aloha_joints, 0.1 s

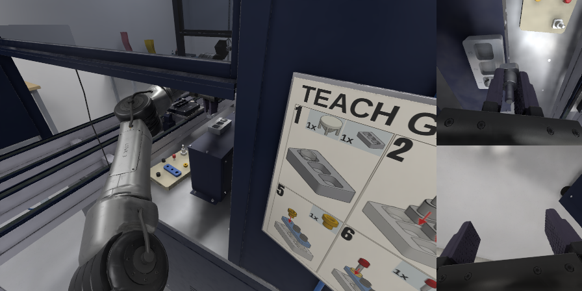R joints 9 36 -62 134 25 -104 71, 221 -130 628, 0 0 -100, 0 100 0, 94. L joints 44 107 -33 58 94 -106 -2, 203 830 1071, 0 0 -100, -65 76 0, 18. Torso joints 206. Base. Head 85 33. Camera 168 89 1376, 7 84 -54, 100 -9 0
[0.759, 1.870, -0.580, 1.008, 1.647, -1.857, -0.032, 0.20, 0.160, 0.627, -1.076, 2.333, 0.441, -1.811, 1.247, 1.00, 0.206, 0.000, 0.000, 0.000, 1.483, 0.575]

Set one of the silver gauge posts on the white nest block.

[0.619, 1.873, -0.487, 1.018, 1.707, -1.824, -0.013, 0.00, 0.160, 0.626, -1.076, 2.334, 0.442, -1.812, 1.247, 1.00, 0.206, 0.000, 0.000, 0.000, 1.482, 0.575]
